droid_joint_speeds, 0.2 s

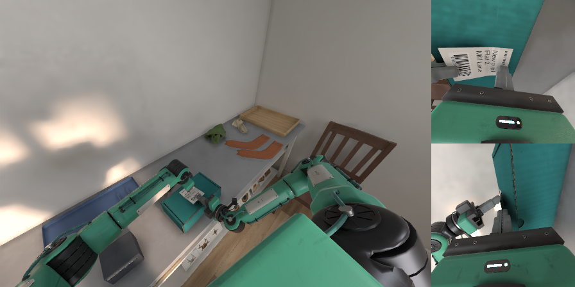R joints 45 54 -103 116 -53 -59 25, 514 -196 103, 93 28 -22, -21 -7 -98, 0. L joints 57 -3 -78 69 46 -75 -4, 610 -173 100, 24 -20 -95, 94 29 18, 0. Torso joints 741. Base. Camera 129 -48 764, 67 -41 -62, -53 -85 0

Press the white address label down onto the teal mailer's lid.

[0.00, 0.00, 0.00, 0.00, 0.00, 0.00, 0.00, 1.00, -0.01, 0.00, -0.01, -0.02, -0.01, 0.02, 0.00, 1.00, 0.000, 0.000, 0.000, 0.00]
